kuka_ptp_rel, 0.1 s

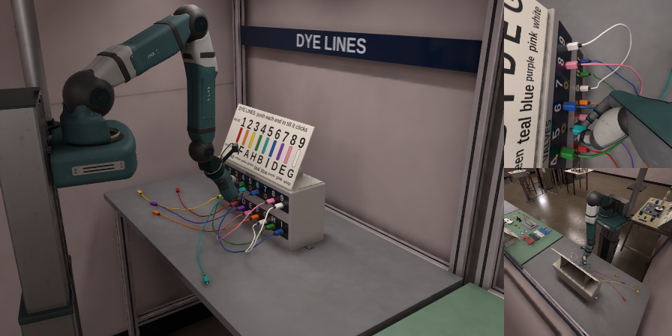R joints -24 58 125 -36 142, 496 206 151, 61 68 -41, 2 -53 -85, 1, tips 14 37 125, 16 60 126, 7 46 63. Torso joints 904. Base. Camera 27 -1150 737, 33 88 -34, 93 -36 -1

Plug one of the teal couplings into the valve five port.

PTP_REL {A1 -0.02, A2 -0.08, A3 -0.01, A4 0.19, A5 0.10}
GRIP(0.0)
